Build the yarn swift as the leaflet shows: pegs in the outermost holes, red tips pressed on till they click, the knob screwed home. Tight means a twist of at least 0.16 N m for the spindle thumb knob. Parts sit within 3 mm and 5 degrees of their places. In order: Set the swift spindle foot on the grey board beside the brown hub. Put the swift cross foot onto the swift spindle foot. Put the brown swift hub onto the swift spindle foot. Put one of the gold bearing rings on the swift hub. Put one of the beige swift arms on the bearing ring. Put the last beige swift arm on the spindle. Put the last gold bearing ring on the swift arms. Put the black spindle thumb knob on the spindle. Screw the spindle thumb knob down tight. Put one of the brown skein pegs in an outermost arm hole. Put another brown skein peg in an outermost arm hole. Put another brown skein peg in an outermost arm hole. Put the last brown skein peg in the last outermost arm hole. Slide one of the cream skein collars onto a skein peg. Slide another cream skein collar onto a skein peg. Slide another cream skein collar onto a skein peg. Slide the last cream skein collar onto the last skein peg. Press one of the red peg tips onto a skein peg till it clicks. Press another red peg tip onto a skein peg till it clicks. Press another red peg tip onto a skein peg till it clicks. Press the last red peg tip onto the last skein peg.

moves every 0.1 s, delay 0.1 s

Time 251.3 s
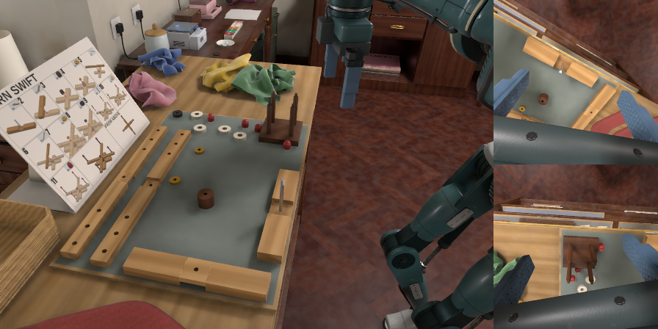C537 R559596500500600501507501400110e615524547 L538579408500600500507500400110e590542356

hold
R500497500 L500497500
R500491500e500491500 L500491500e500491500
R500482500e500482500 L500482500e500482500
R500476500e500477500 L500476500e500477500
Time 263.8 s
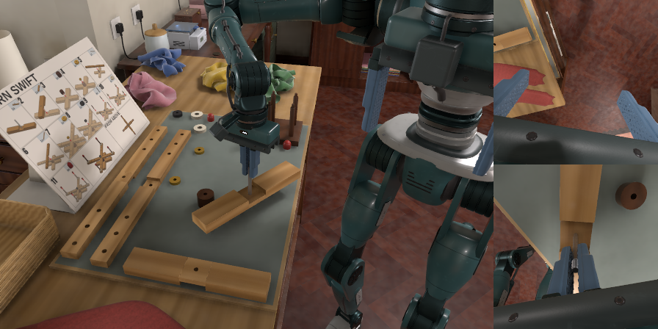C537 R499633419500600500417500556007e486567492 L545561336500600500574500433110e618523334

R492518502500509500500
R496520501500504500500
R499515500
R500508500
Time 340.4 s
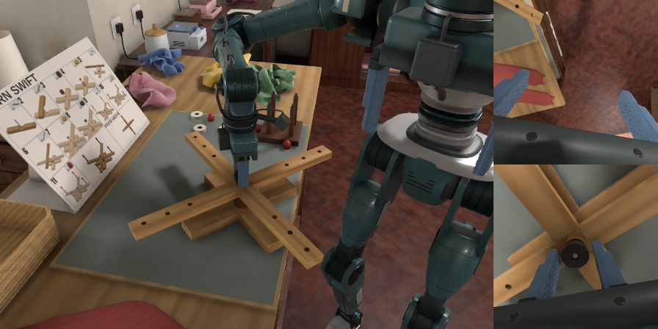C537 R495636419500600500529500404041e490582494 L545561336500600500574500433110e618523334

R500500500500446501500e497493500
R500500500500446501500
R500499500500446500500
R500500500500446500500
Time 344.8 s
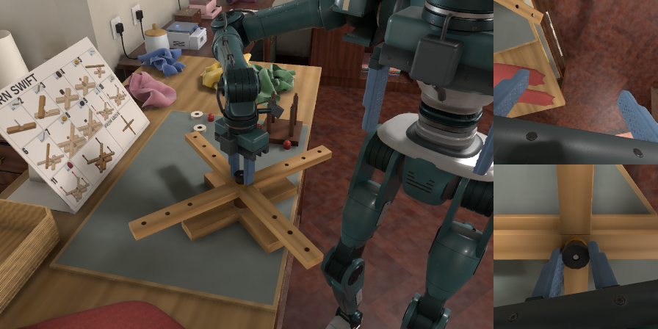C537 R496636419500600501563501422031e490581494 L545560336500600500574500432110e618523334

R499501499499554500500
R499501499499554500500
R499501500499555500500
R499501500499555500500
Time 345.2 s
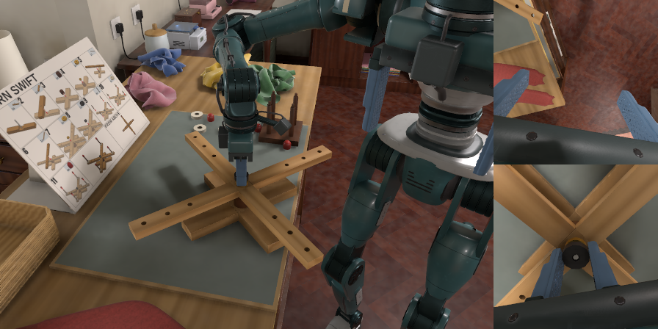C537 R496636419500600500488500401031e491583494 L546561336500600500574500433110e618523334

R499501500499555500500
R499501499500555500500e501504500
R499501500500554500500
R499501500500542501500
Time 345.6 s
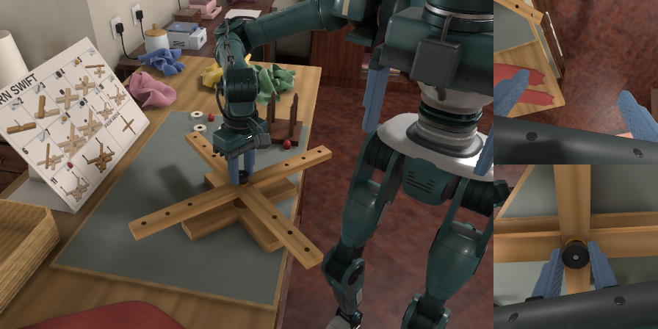C537 R496636419500600500420500440031e491585494 L546561336500600500574500433110e618523334

R499501500500521501500
hold
R499501500499501500500
hold
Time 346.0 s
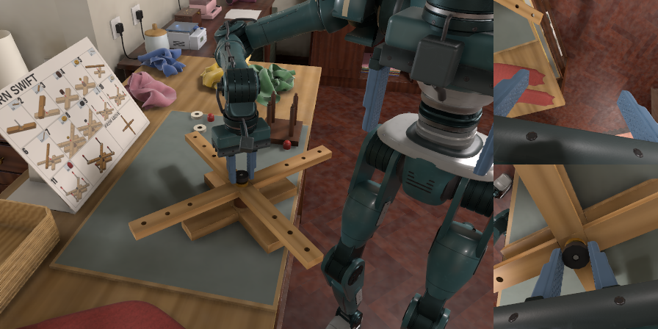C537 R496636419500600500406500465031e492586494 L545561336500600500574500433110e618523334

hold
R499501500500500501515
R499501500500500501510
hold
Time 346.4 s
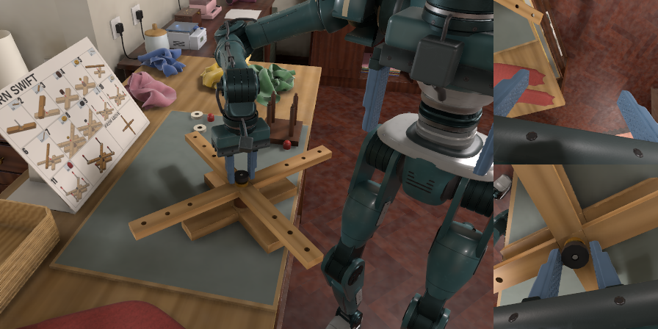C537 R495637419499600500406500466040e492586494 L545561336500600500574500433110e618523334

hold
R500500500500488500500
R500500500500467500500
R500500500500451500500
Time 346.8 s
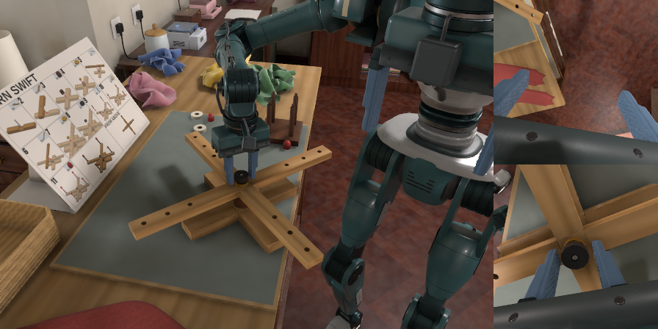C537 R495637419499600500411499454041e492586494 L545561336500600500574500433110e618523334

R500499500500446500500
R500499500500446500500e497492500
R500500500500446501500
R500500500500446501500
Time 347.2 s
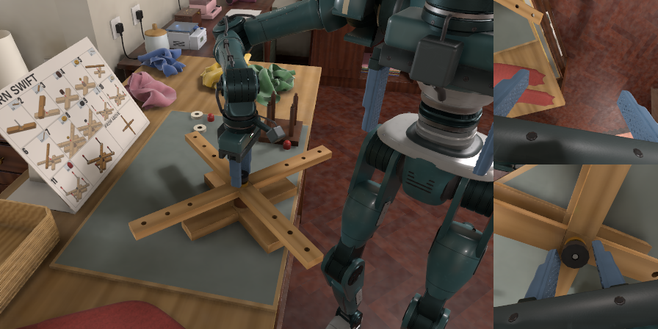C537 R495636419500600500470500405041e491584494 L545561336500600500574500433110e618523334

R500500500501446500500
R500500500501446500500
R500500500500447500500
R500500500500446500500
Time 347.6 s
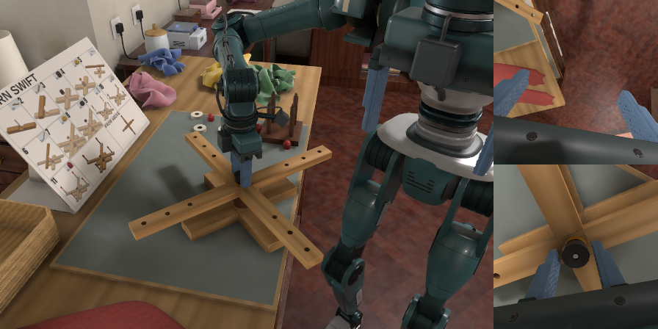C537 R495636419499600500547500412041e490582494 L545561336500600500574500433110e618523334

R500500500500446501500e498494499
R500500500500446501500
R500500500501446500500
R500500500501446500500
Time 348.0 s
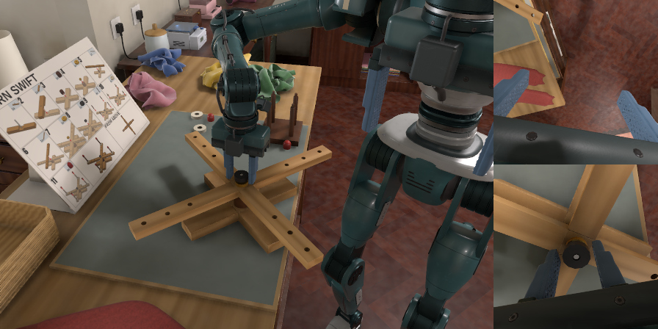C537 R495636419499600500596501473041e490580494 L545561336500600500574500433110e618523334

R500500500500446500500
R500500500500446500500
R500500500500447501500e498493499
R500500500500447501500
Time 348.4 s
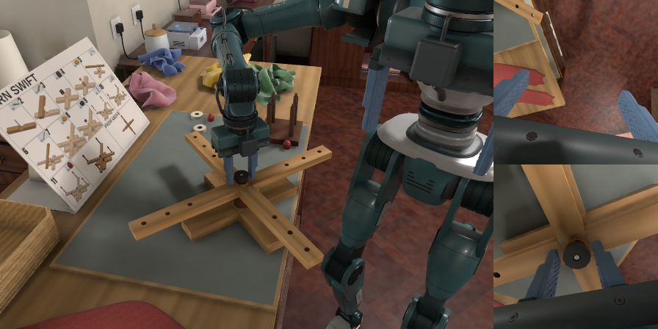C537 R495636419500600500587500550041e489578494 L545561336500600500574500433110e618523334

R500499500500446500500
R500500500501446500500
R500500500500446501500
R500500500500446501500
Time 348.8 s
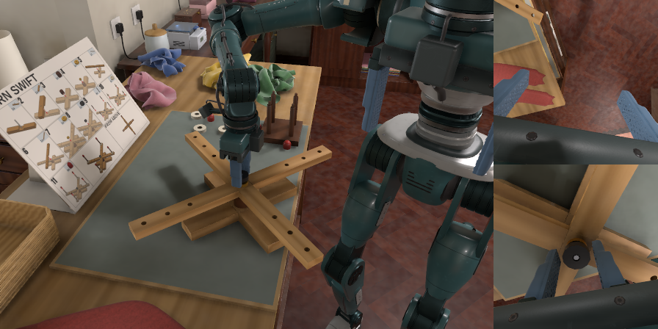C537 R495636419499600500526500597041e489576493 L545561336500600500574500433110e618523334

R500500500500446500500
R500500500500446500500
R500500500500446500500
R500500500500456500500
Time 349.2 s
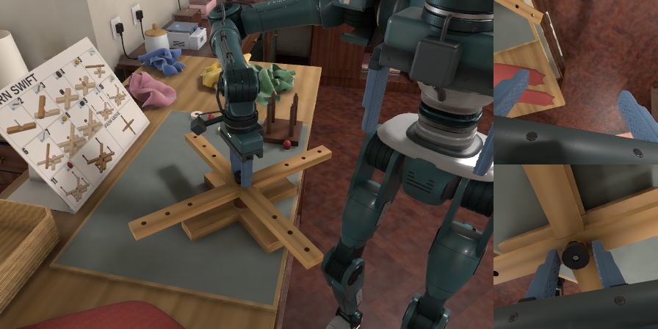C537 R495636419499600500448500586041e488575494 L545561336500600500574500433110e618523334

R500500500500475500500
R500500500500490500500
hold
hold
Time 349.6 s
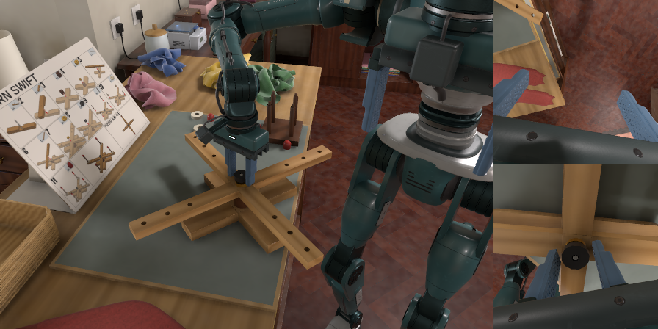C537 R495636419500600500423500564041e488575494 L545561336500600500574500433110e618523334

R500500500500500500460
Re499496499
hold
hold
R500500500500504501500
